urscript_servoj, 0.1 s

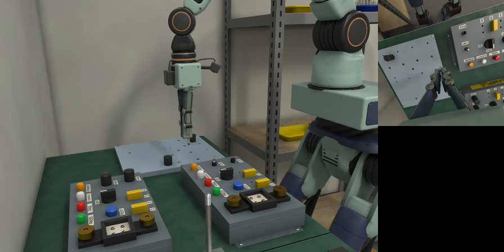R joints -5 29 -18 116 15 37 -22, 457 -72 100, 1 0 -100, 0 100 0, 5. Torso joints 380. Base. Camera 713 704 348, -31 -91 -28, -94 33 -3
servoj([-0.0914, 0.5061, -0.3120, 2.0274, 0.2614, 0.6397, -0.3895])
rq_move(247)
set_torso([0.380])
set_base([0.000, 0.000, 0.0000])

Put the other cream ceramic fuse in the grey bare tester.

servoj([-0.1862, 0.4214, -0.3230, 2.1399, 0.2356, 0.6133, -0.3000])
rq_move(255)
set_base([0.000, 0.000, 0.0001])
